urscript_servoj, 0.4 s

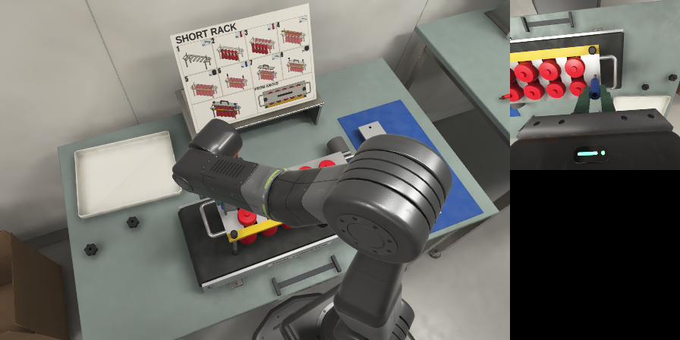R joints -26 23 98 0 60 35, 454 118 296, 0 0 -100, 17 99 0, 18. Torso joints 467. Base. Camera 96 255 1082, 43 -26 -87, -50 -86 1
servoj([-0.4491, 0.3932, 1.7023, 0.0016, 1.0444, 0.6158])
rq_move(212)
set_torso([0.467])
set_base([0.000, 0.000, 0.0000])

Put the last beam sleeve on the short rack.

servoj([-0.4500, 0.4344, 1.7337, 0.0009, 0.9702, 0.6169])
rq_move(255)
set_base([0.000, 0.000, -0.0001])
